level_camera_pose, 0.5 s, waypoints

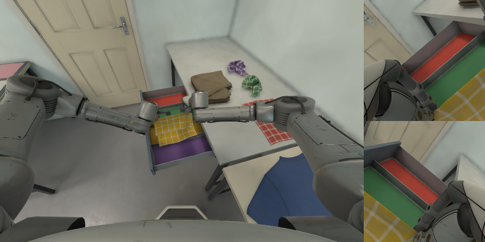R 25 628 569, -2 100 6, -36 -6 93, 0, tips 17 40 135, 24 53 135, 7 59 136, -11 51 131. L -152 628 519, -2 100 6, 16 7 -98, 0, tips 18 -45 134, 27 -56 136, 6 -54 135, -11 -51 132. Base. Head 0 52. Camera 1470, 0 79 62, 100 0 0
R506657392498600506464494593000t500500500i500500500m500500500r500500500 L462657380498600506516507402000t500500500i500500500m500500500r500500500 B500500500 E500500

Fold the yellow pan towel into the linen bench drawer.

R505661399498600507464493593000t504534485i496482491m499487494 L460661387498600507516507402000t504471486i493519491m499510494
